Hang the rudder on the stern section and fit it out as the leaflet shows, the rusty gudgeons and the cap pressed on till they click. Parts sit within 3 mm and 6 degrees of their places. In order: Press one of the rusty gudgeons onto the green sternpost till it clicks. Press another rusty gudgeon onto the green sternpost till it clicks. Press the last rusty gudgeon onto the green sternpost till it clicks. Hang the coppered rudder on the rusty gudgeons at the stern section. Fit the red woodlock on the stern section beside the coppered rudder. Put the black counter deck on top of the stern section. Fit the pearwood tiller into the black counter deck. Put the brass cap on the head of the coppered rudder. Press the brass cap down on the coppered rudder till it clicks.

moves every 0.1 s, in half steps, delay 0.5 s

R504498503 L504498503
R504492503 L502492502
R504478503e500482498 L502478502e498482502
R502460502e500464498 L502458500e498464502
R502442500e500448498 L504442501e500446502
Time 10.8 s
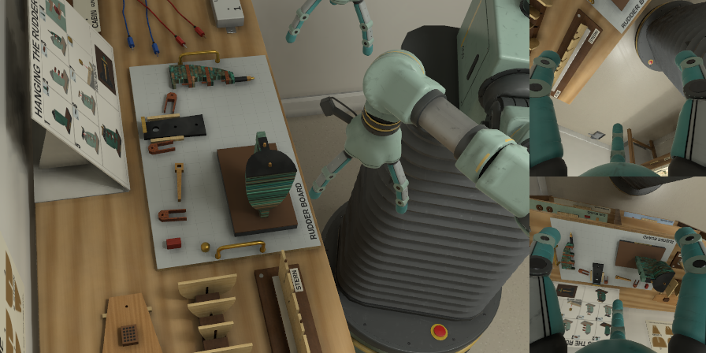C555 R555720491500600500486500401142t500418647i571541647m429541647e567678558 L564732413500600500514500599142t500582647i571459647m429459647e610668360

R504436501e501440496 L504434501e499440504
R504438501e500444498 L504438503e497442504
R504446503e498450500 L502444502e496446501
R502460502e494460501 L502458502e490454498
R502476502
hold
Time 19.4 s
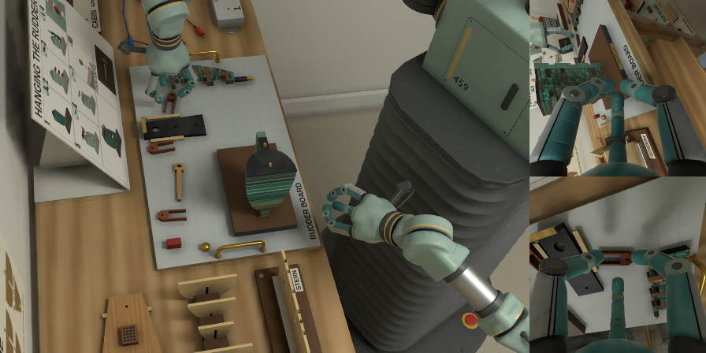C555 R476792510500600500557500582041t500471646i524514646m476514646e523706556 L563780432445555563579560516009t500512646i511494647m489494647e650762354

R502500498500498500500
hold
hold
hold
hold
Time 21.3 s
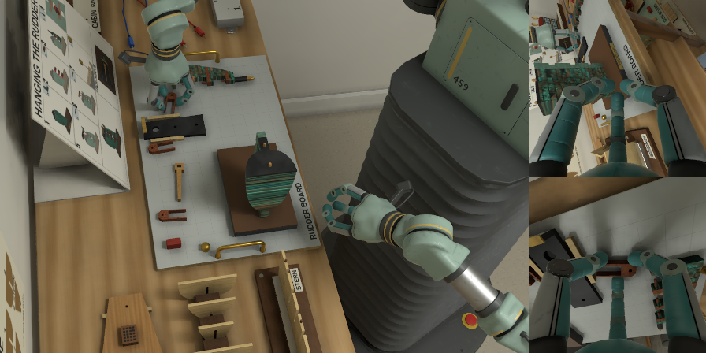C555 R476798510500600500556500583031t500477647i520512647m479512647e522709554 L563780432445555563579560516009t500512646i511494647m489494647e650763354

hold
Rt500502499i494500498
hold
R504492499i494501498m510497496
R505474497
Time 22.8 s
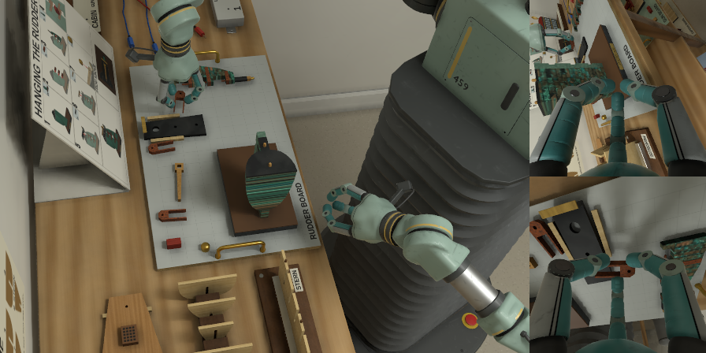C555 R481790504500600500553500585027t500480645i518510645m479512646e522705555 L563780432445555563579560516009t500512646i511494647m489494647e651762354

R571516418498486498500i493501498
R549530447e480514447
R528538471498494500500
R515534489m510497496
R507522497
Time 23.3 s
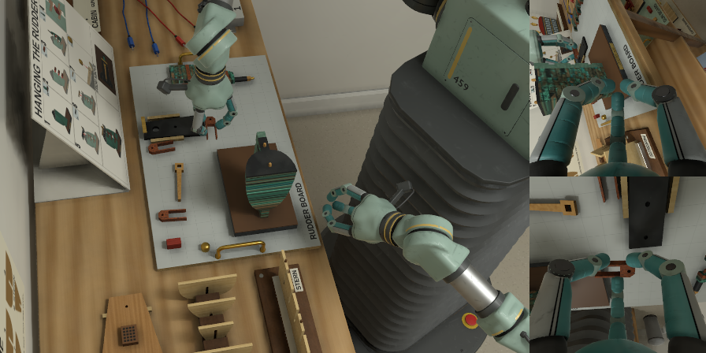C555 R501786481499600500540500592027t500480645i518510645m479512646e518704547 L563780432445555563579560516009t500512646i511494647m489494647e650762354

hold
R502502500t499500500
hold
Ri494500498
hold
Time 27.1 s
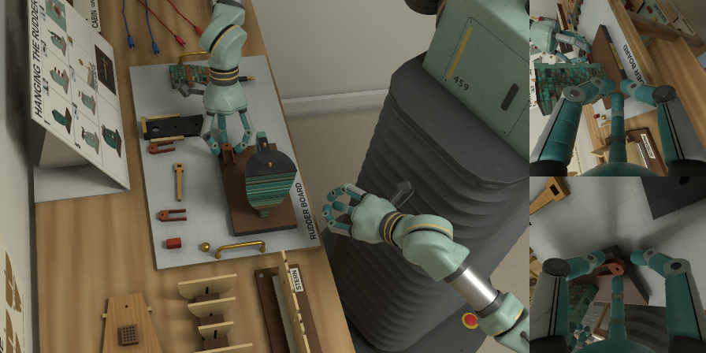C555 R510794476508592461576520562037t500474647i523513646m477513647e526712560 L563780432445555563579560516009t500512646i511494647m489494647e650763354

Rt500505497i493496496m510495495
Rt500503498i497499498m506497497
Ri498500499m505497498
Rt500504499i497499499
Ri497499499
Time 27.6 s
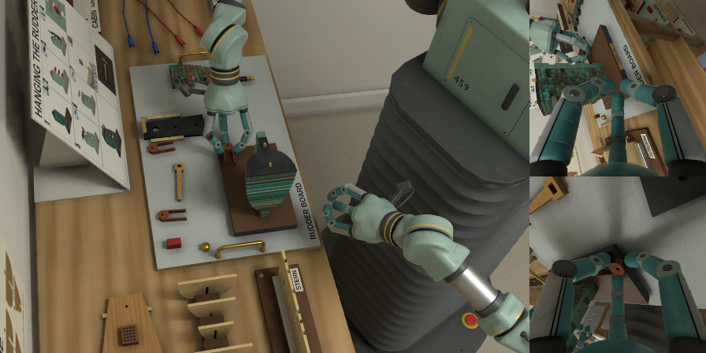C555 R510794476508592461576520562023t500481647i516509646m481510647e526712560 L563780432445555563579560516009t500512646i511494647m489494647e650763354

hold
hold
R504480499m504497498
R508464500
R519456498
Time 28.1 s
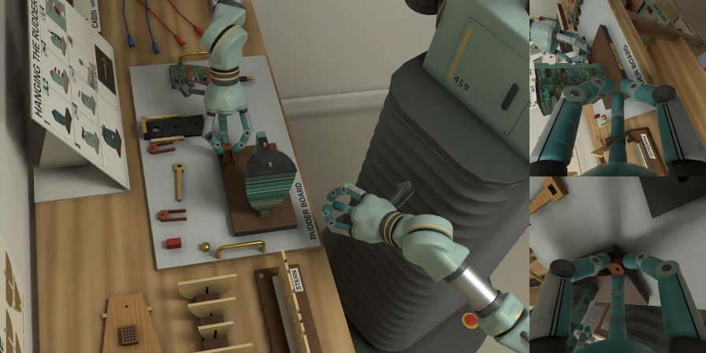C555 R510795476508592461576520562021t500480646i514508645m482510646e526712560 L563780432445555563579560516009t500512646i511494647m489494647e650763354

R535460497
R554468494500498500500
R565476492
R556486483m504495498
R541494478
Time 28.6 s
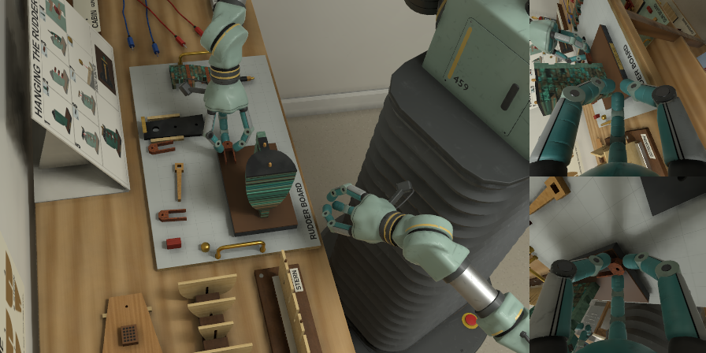C555 R510794476508592462576520562021t500481646i514508645m482510646e527711561 L563780432445555563579560516009t500512646i511494647m489494647e650763354

R522498480
hold
hold
hold
hold
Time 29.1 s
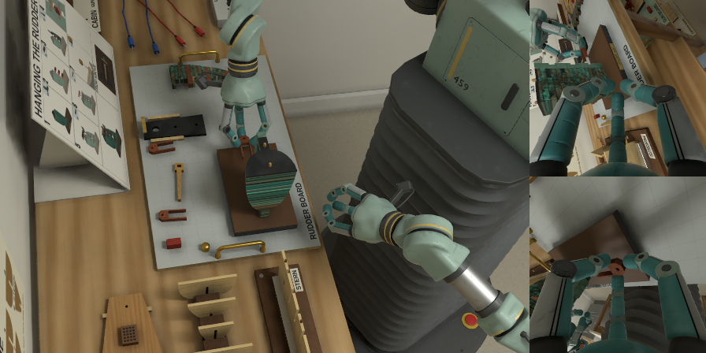C555 R519787475508592462576520562021t500481646i514508645m482510646e528710563 L563780432445555563579560516009t500512646i511494647m489494647e650763354

R503496495500496502500
R503496484501492504500
R504496468
R509496453e470504455
R513496445e467504449
R513496445
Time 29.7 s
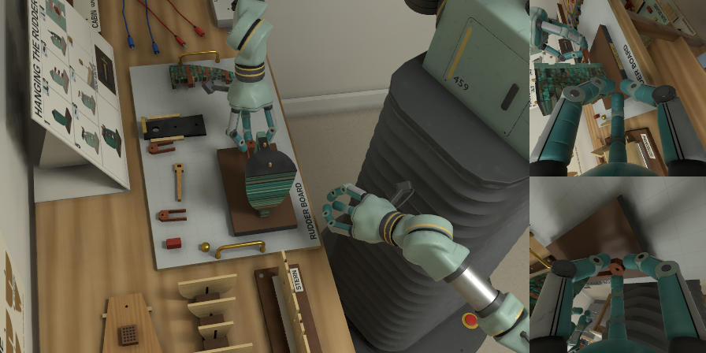C555 R522787473508592461576520562021t500481646i514508645m482510646e527711562 L563780432445555563579560516009t500512646i511494647m489494647e650763354

R511498457
R508498469
R506498479t500504498i499499499
R507498485
R506498491
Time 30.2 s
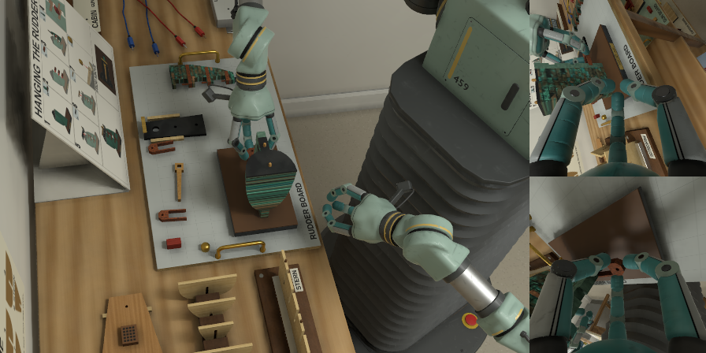C555 R523787466508592462573521565021t500481646i514508645m482510646e523711556 L563780432445555563579560516009t500512646i511494647m489494647e650762354

hold
Rt500504498i497498499m505495497
Rt500505498i496498499m506494497
Ri495497498m507494497
Rm506494497
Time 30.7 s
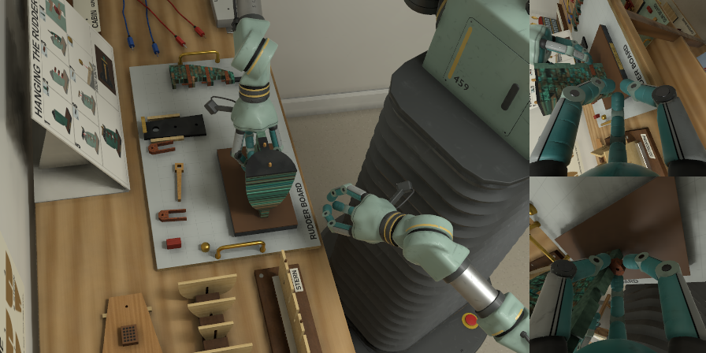C555 R524787460508592462573521565022t500481646i515508645m482510646e520712549 L563780432445555563579560516009t500512646i511494647m489494647e650762354

Rt500503499i498499499m503497499
R503498496t500501500i501500500m499500500
Rt500498500i502501500m499501500
Rt500497500i502501500m497501500
Rt500496500i503502500m497501500
hold
Ri502501500
Rt500499500i502501500
Rt500499500i503501501
Rt500499500i502501501
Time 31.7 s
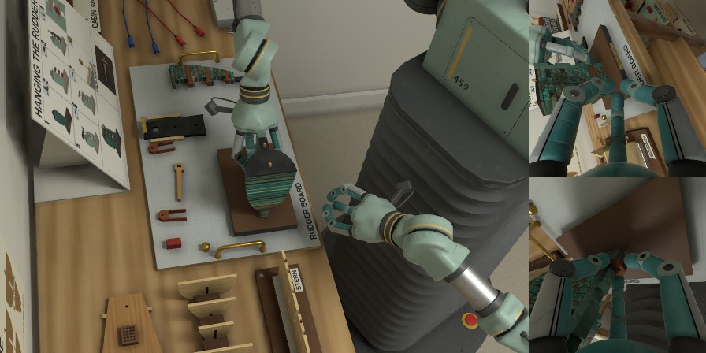C555 R524787459508592462573521565025t500479646i517509645m481511646e519713549 L563780432445555563579560516009t500512646i511494647m489494647e650762354

Rt500499500i502501501
Rm499501500
Ri501501500
hold
R501496504
R499490526
R494482550502496502500
R491472566503486507500
R490466561504476511500
R485468536506472513500
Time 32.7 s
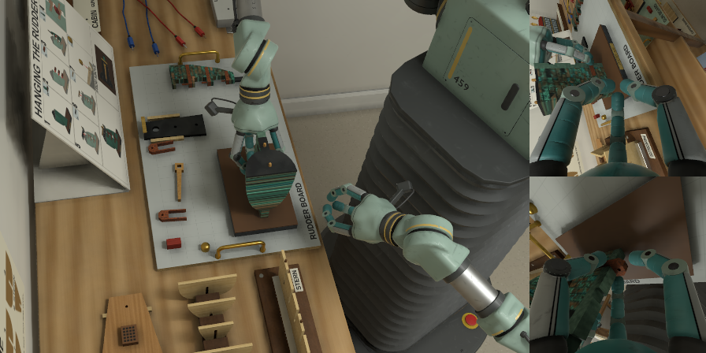C555 R524787459508592462573521565034t500475646i522512646m478513646e519713549 L563780432445555563579560516009t500512646i511494647m489494647e650762354

R475476503507470514500
R454486466511458516500
R434492440514444521500
R419496425516428524500e440482380
R412500419517420526500i499500500m501499500
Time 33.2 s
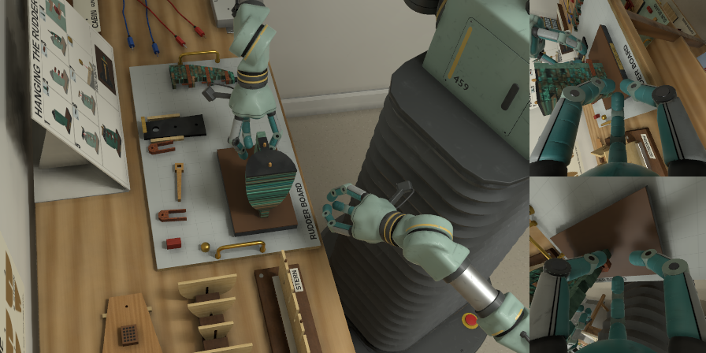C555 R523784467507593463570522568034t500475646i522513646m478513646e524710557 L563780432445555563579560516009t500512646i511494647m489494647e650762354

R410502417520414524500i499500500
R410504417520412524500i500500501
R409506415520410520500i501500500
R409512415521412518500
R411520415520416514500
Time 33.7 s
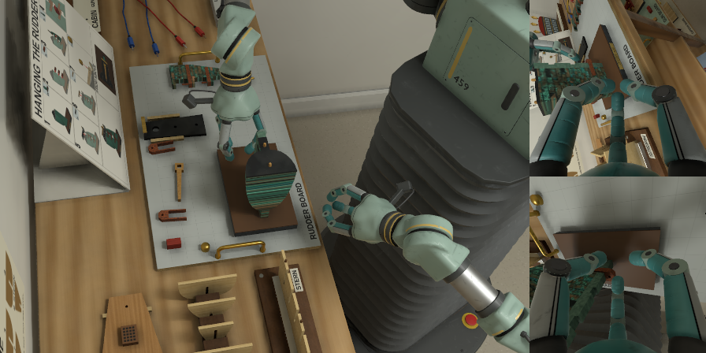C555 R514781464506596471544523587034t500475646i522513646m478513646e518707546 L563780432445555563579560516009t500512646i511494647m489494647e650762354

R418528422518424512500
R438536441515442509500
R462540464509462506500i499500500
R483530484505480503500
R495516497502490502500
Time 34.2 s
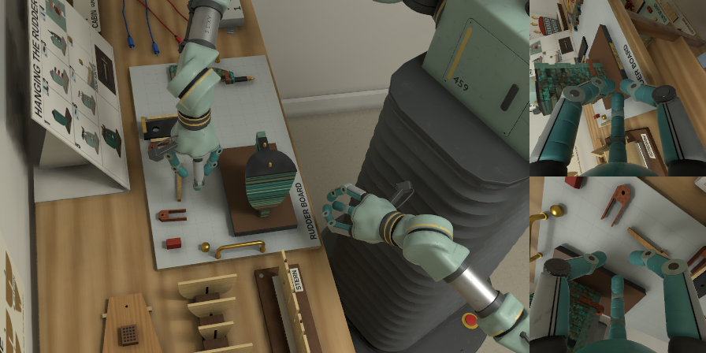C555 R493783445503599489476511596034t500475646i522513647m479512646e510703516 L563780432445555563579560516009t500512646i511494647m489494647e650763354

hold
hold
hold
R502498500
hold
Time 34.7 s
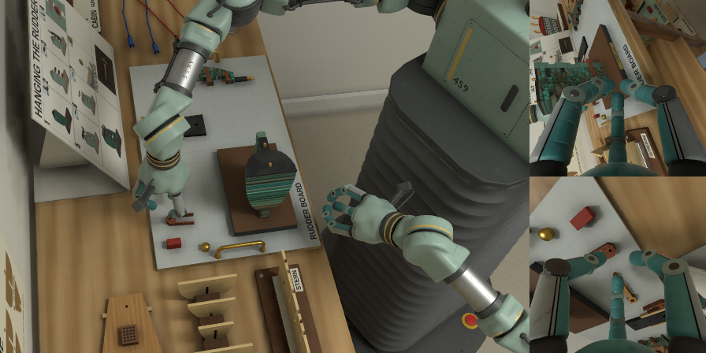C555 R481791434500600500440500580034t500475646i522513646m479512646e511707494 L563780431445555563579560516009t500512646i511494647m489494647e650763354

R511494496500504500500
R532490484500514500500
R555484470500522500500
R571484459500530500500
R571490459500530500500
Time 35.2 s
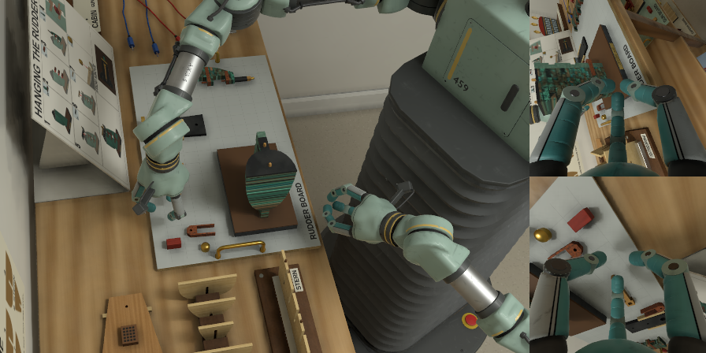C555 R480792434500600500439500579033t500475646i521513646m479512646e511707493 L563780431445555563579560516009t500512646i511494647m489494647e650763354

R553502470500524500500
R532510482
R516510493
hold
hold
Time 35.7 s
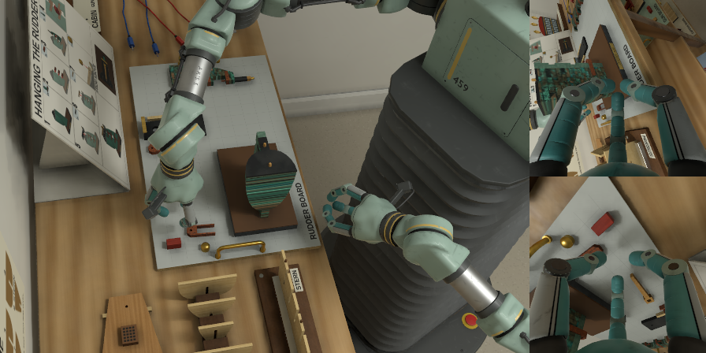C555 R488790429500600500450500586033t500475646i521513646m479512646e511706492 L563780431445555563579560516009t500512646i511494647m489494647e650763354

hold
R502510502
R502524502500498500500
R502532502
R502532502
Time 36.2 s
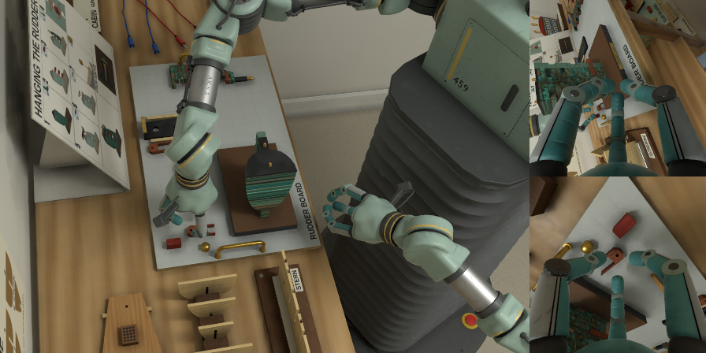C555 R494792426500600500457500590033t500475646i521513646m479512646e511707490 L563780431445555563579560516009t500512646i511494647m489494647e650763354

R502524502
R502514502
R502506502
hold
R502498500
hold
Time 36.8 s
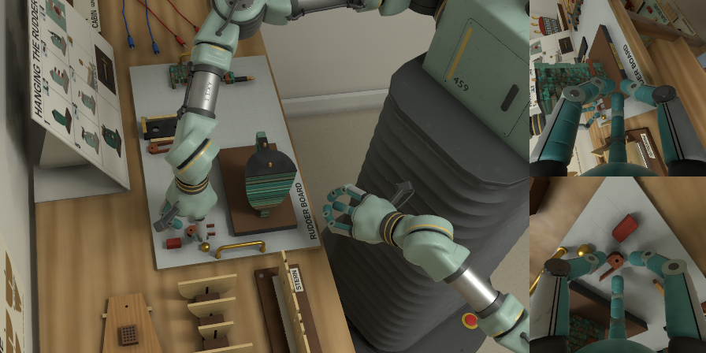C555 R494796426500600500456500590033t500475646i521513646m479512646e512710489 L563780431445555563579560516009t500512646i511494647m489494647e650763354

hold
Rt500507500i493496500m507496500
Rt500503500i499499499m501499499
Rt500504499i494496498m506497498
Rt500505497i493496496m508495496
Rt500505498i493496497
